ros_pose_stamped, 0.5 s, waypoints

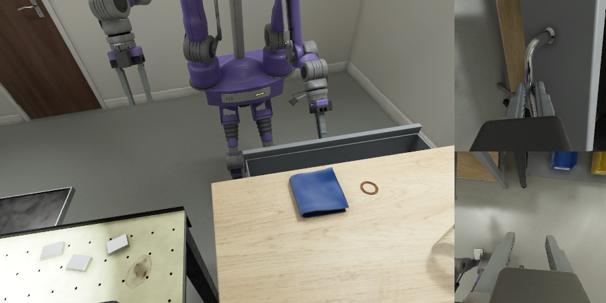R 417 -345 309, 26 0 -97, 0 -100 0, 40. L 440 206 55, 62 1 -79, 79 -1 62, 12. Camera 1061 -115 682, -71 -1 -70, 10 99 -12
right_pose: {position: {x: 0.4168, y: -0.3454, z: 0.3087}, orientation: {x: -0.991, y: -0.002, z: -0.131, w: 0.000}}
right_gripper: {position: 0.0403}
left_pose: {position: {x: 0.4398, y: 0.2062, z: 0.0548}, orientation: {x: 0.669, y: 0.667, z: 0.236, w: 0.227}}
left_gripper: {position: 0.0118}

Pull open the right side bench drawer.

right_pose: {position: {x: 0.4173, y: -0.3450, z: 0.3088}, orientation: {x: -0.991, y: -0.002, z: -0.131, w: 0.000}}
left_pose: {position: {x: 0.3224, y: 0.2051, z: 0.0495}, orientation: {x: 0.690, y: 0.693, z: 0.148, w: 0.148}}
left_gripper: {position: 0.0000}
